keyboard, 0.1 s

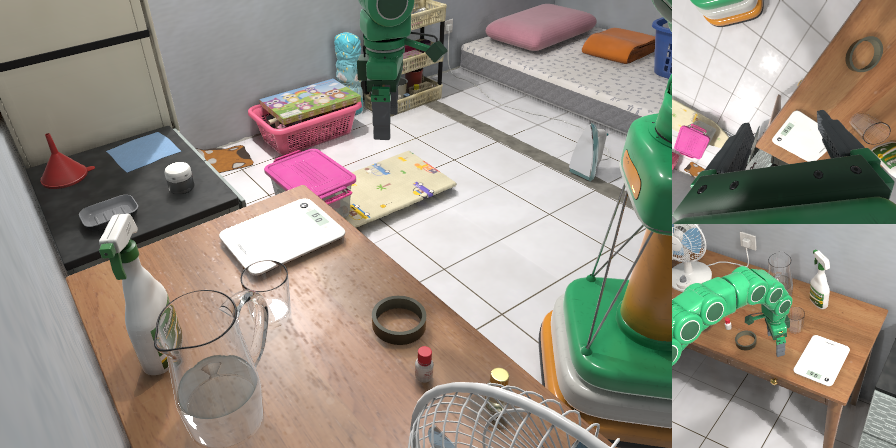R 61 457 927, 0 100 1, -21 1 -98, 88. Camera 717, -4 59 80, 100 6 0

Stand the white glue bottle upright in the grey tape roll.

> d2 f6 s23 x11
